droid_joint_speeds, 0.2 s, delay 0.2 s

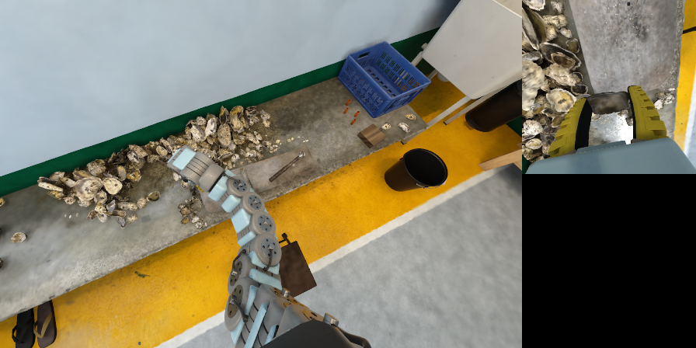R joints -40 8 29 21 55 -37 122, 629 125 113, 0 0 -100, -100 -4 0, 61. Torso joints 10. Base. Camera 271 -23 903, 33 -15 -93, -41 -91 0

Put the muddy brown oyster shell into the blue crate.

[0.23, 0.03, 0.08, 0.01, 0.10, -0.02, -0.22, 0.40, 0.000, 0.000, 0.000, 0.00]
